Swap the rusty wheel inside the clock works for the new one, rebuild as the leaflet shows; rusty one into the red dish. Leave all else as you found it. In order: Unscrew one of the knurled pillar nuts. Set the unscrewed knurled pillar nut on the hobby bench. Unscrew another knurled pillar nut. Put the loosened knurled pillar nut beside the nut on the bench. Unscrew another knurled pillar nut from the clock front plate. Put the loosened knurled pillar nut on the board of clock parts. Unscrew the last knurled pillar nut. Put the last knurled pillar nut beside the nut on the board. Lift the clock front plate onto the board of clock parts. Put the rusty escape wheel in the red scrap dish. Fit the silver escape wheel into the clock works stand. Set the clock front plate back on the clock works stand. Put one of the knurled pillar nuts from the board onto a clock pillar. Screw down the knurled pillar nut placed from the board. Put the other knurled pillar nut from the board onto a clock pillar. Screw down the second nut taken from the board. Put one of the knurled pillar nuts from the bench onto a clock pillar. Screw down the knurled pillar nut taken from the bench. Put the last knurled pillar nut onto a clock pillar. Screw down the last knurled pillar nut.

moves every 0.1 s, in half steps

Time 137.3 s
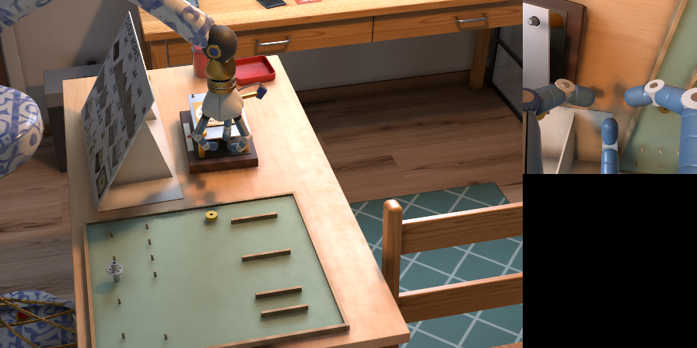C536 R474766644500600500479500402034t500475632i522512632m479512632e404667657

R446474588500608500500
R440486577499608502500
R448500555500608503500
R462512533500602503500
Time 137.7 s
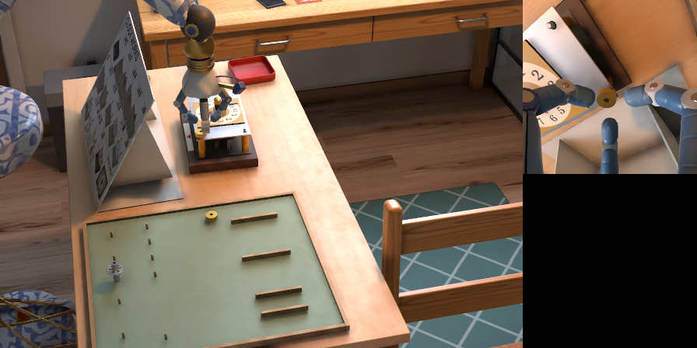C536 R462764659500600500415500448034t500475632i522512632m479512632e394661673

R480512514499564502500
hold
R500500500500504500500
hold
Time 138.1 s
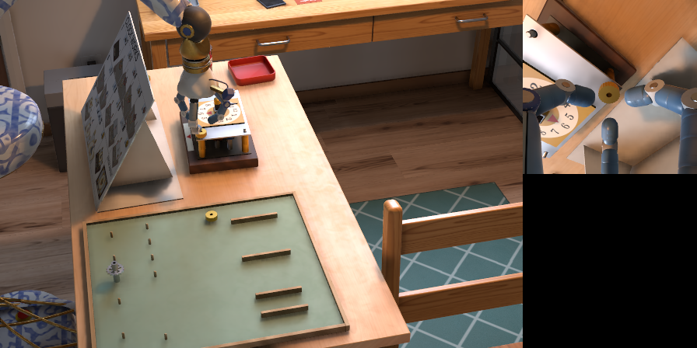C536 R461765660500600500406500465034t500475632i522512632m479512632e393661677

R500500500
R500502500
R499514502
R499528502
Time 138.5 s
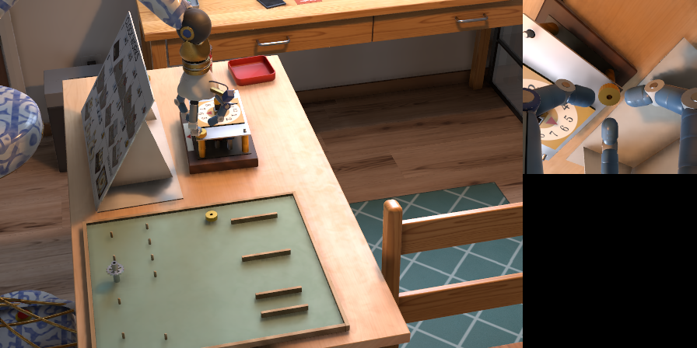C536 R461767660500600500406500465034t500475632i522512632m479512632e393662677

R500534500
R501530498
R500518497
R500504500
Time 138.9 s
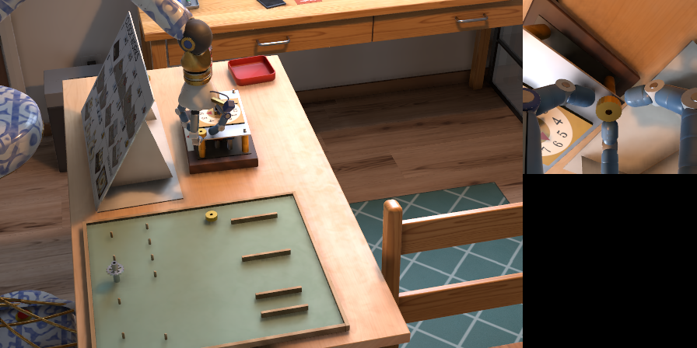C536 R461773660500600500406500465034t500475632i522512632m479512632e395665677

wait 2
Rt500503500i498499500m502499500
Rt500506500i496498500m504498500
hold
Rt500504500i496498500m504498500
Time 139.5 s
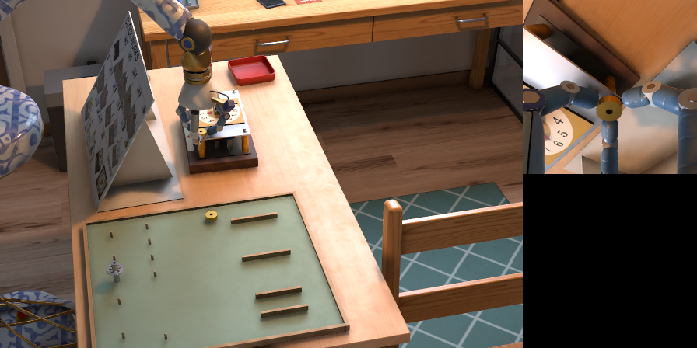C536 R461773660500600500406500465026t500480632i519511632m482511632e395665677

Rt500503500i496498500m504498500
Rt500498500i496498500m499500500
R498500499500490500500i496498500m499500500
R498500499500450500500i496497500
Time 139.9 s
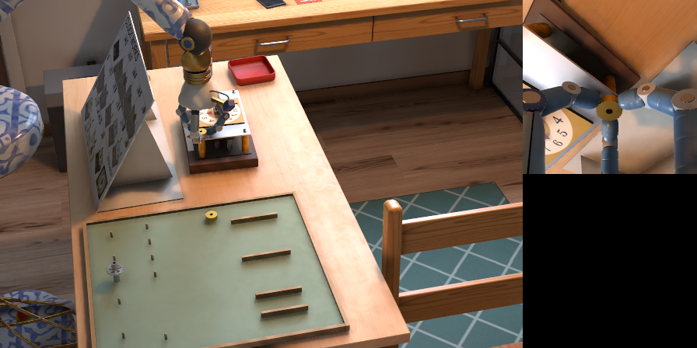C536 R461773660500600500407500464023t500480633i515509633m482510633e395665677

R500500500500406500500t500503499i498498498m504498498
R500500500500386500500t500506498i495496496m508496496
R502500501500382500500t500509496i492494493m511494493
R500498500502380501500t500509495i490493492m511494493
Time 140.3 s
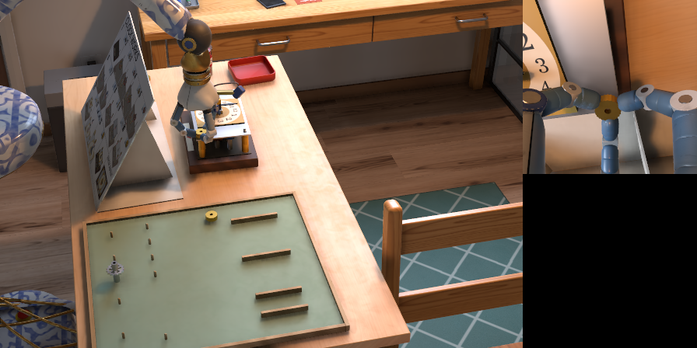C536 R461773660500600500461500408019t500481632i513509632m485509631e396662670

R500498500502380501500m509494494
R500498500500380500500
R497498500500382500500
R497498500500380500500
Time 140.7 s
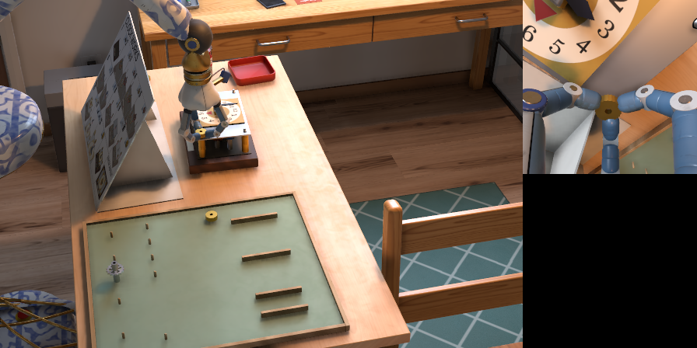C536 R461773660500600499548500413018t500482632i513510631m486509631e398659662

R498498499502382501500
R497498497502380501500
R497498497500380500500
R497498497500380500500
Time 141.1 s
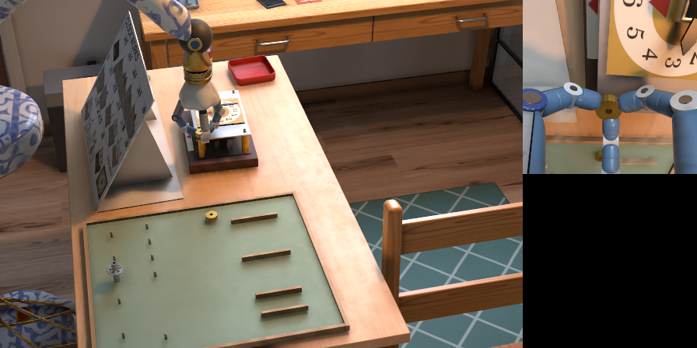C536 R461773660500600500599500484018t500482632i513510631m486509631e399658654

R497498497500382500500
R497498497502380501500
R497498497502382501500i492492494
R498498496500382500500
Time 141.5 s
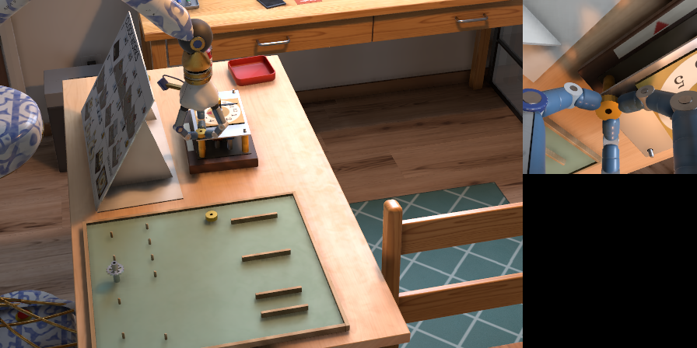C536 R461773660500600500575500566018t500482632i513510632m486509631e400658646

R498498496500380500500
R498498496500382500500
R501498496500380500500
R501498496500380500500
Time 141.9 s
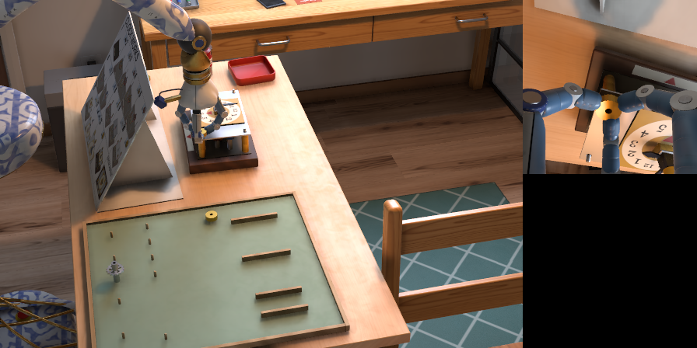C536 R461773660500600500494500600018t500482632i513510632m486510631e401659639

R501498496502382501500
R500498497502382501500
R500498497500380500500
R501498498500382500500
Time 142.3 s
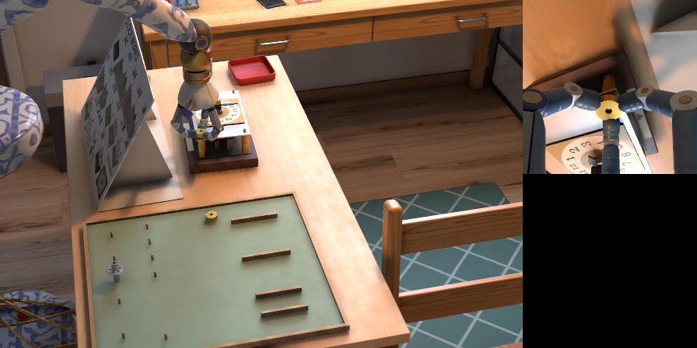C536 R461772660500600500418500558018t500482632i513510632m486510632e402662631

R501498498500390500500
R501498498501432498500
R501498498500474500500
hold
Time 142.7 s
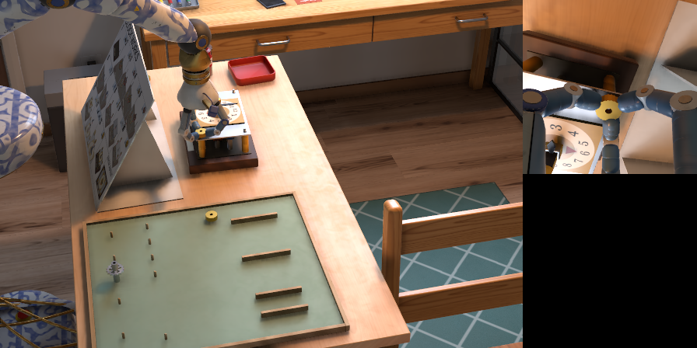C536 R461772660500600500400500508018t500482632i513510632m486510632e403664626

R501498498502500501500
hold
hold
R500500500500500500500m509492493
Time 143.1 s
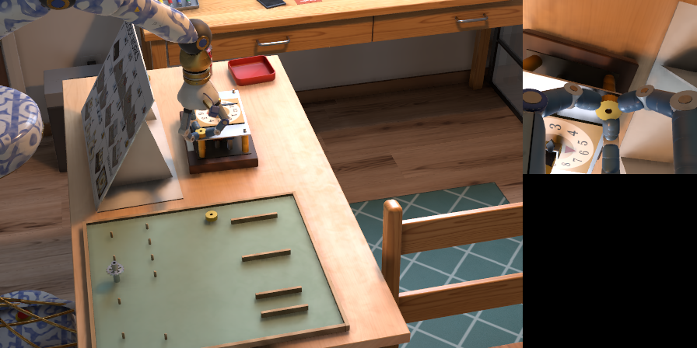C536 R461772660500600500400500507018t500482632i513510632m486510632e403664626

hold
hold
hold
R501498498500504500500t500506496i493493495m507494494
R501498498500516500500t500503499i497497498m503497498
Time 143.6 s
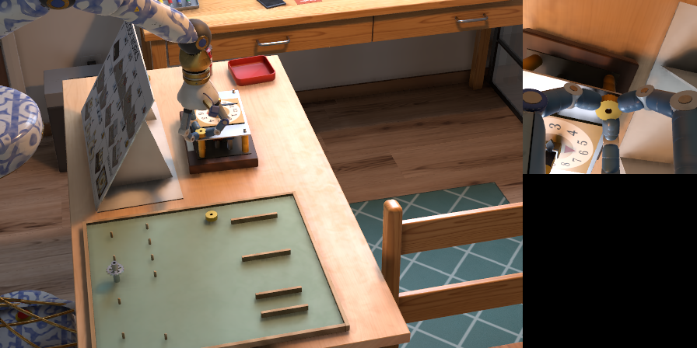C536 R461772660500600500400500507018t500482632i513510632m486510632e403664626

R500498500500556500500t500499500i500500501m500499500
R500498500499598502500i501501500m499500500
R500500500500618503500t500498499i501501499m498500499
R500500500500620500500t500498499i502501499m498500499
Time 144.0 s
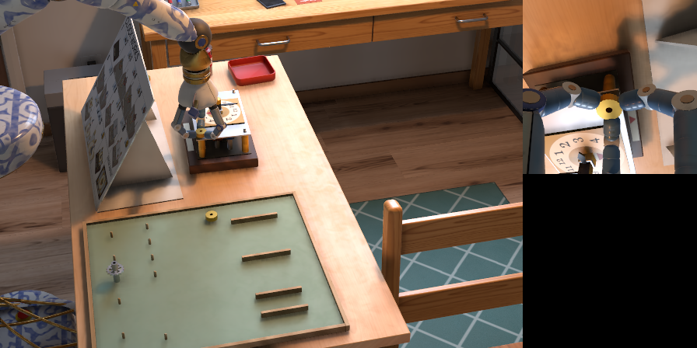C536 R461772660500600500422500562022t500480632i515510633m485511632e402662631

R501500498500622500500t500495500i504502500m496501500
R500500500500620500500t500495500i506503500m495501500
R500500500500620500500t500497501i506502500
R500500500500620500500i504501500m497501501
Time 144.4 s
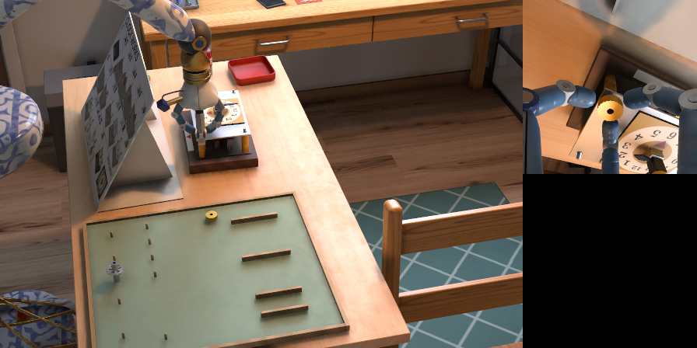C536 R461772660501600500501500600032t500475632i520513632m480512632e401659639

R500500500499618502500i501500501
R500500500499618502500i500499500
R500500500500618500500
R498500499500618500500
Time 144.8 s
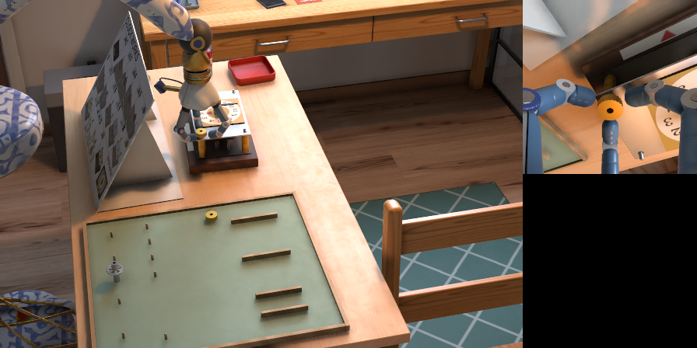C536 R461772660500600500572500570034t500475633i522513633m479513633e400658647

R498500499500618500500
R500498500500618500500
R500498500500618500500
R500500500500618500500
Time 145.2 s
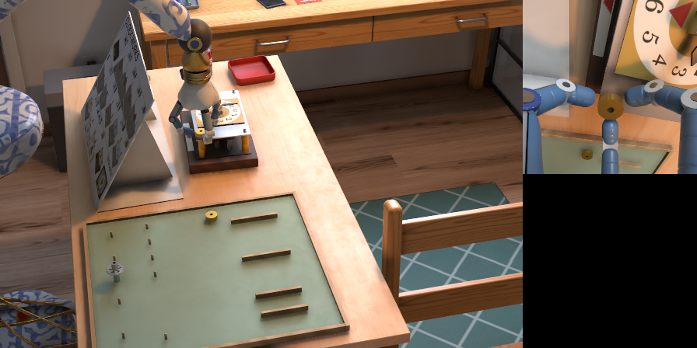C536 R461772660500600500597500477034t500475633i522512632m479513633e399658655

R500500500498618499500
R500500500498618499500
R500500500500620500500
R500500500500618500500
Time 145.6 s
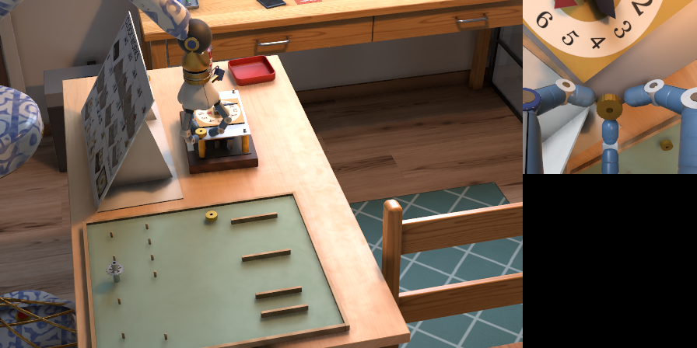C536 R461772660500600500543500410034t500475633i522512632m479513633e397659663

R500498500500618500500
R499498502500618500500
R497500500500618500500
R500500500499618502500
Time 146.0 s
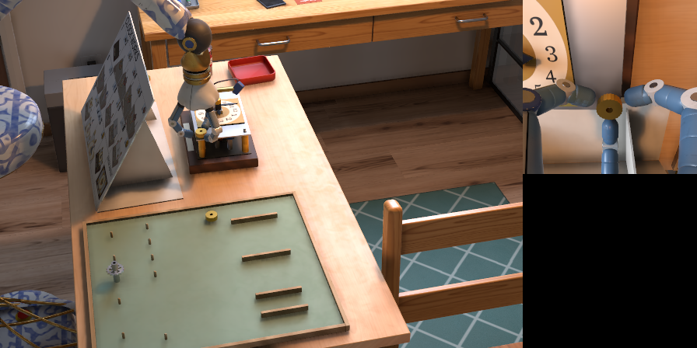C536 R461772660500600501456500410034t500475633i522512632m479513633e396661670

R500500500499618502500
R500500500498610499500
R500500500498568499500
R500500500500524500500
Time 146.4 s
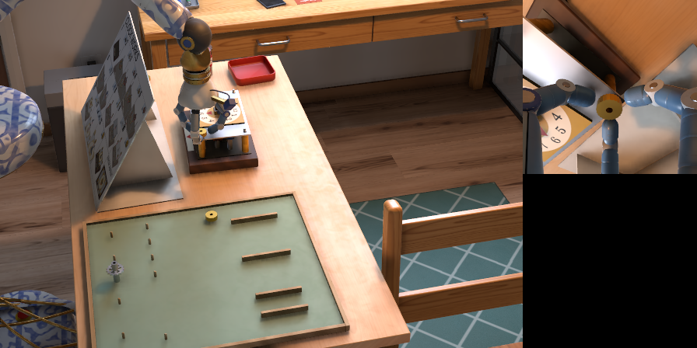C536 R461772660500600500407500463034t500475633i522512632m479513633e395665677

hold
hold
Rt500503500i498499500m502498500
Rt500505500i496498500m504497500
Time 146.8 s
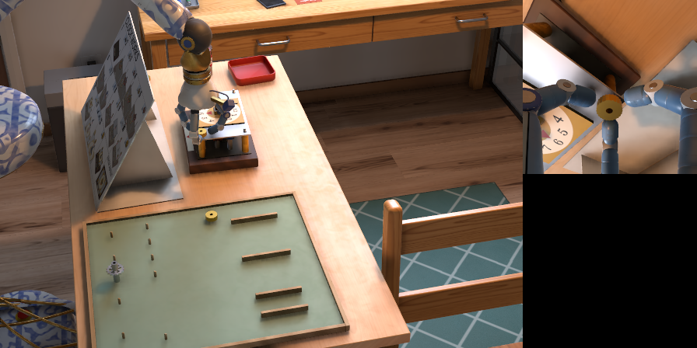C536 R461772660500600500406500465031t500477633i521512632m479512633e395665677

Ri496498500m504497500
Rt500504500i496498500m505497500
Rt500503500i496498500m505497500
Rt500503500i496498500m505497500
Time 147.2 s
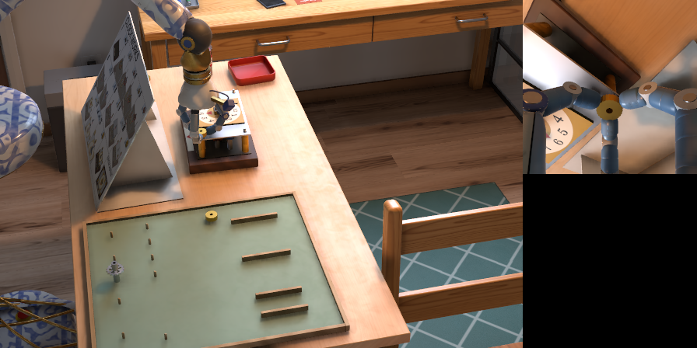C536 R461772660500600500407500464022t500481633i517509633m484509633e395665677

R500500500500492500500t500498500i498499500m500500499
R500500500500450500500t500502498i496498497m505497496
R500500500500404500500t500505496i492495494m509495493
R500500500500384500500t500508495i490493493m511494493
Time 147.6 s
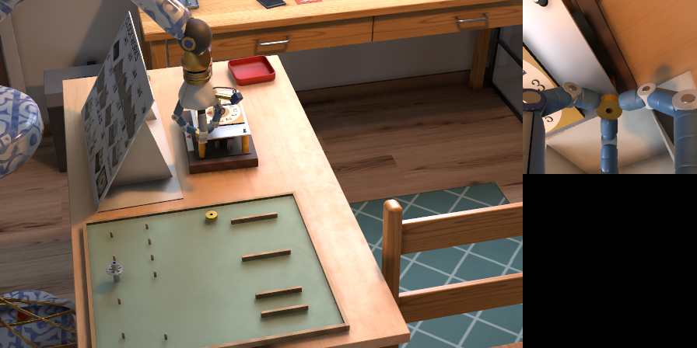C536 R461773660500600500434500425020t500481632i515509632m485508632e396663674

R500498500500382500500i490493493m512494493
R500496500500382500500
R500496500500380500500t500507496
R500498500502378501500
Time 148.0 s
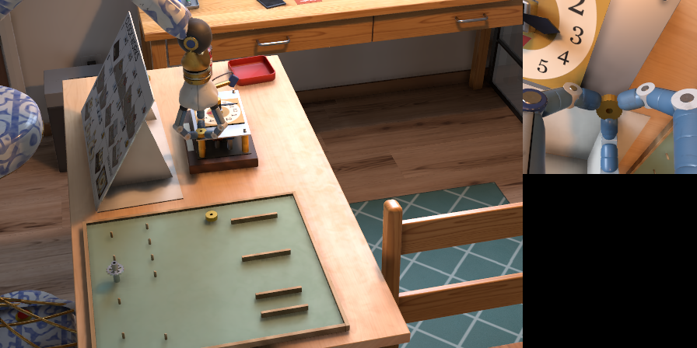C536 R461772660500600499516499401019t500482632i515508632m485508632e397660666

R500498500502380501500
R500498500501380498500
R497498500501382498500
R498498499500380500500
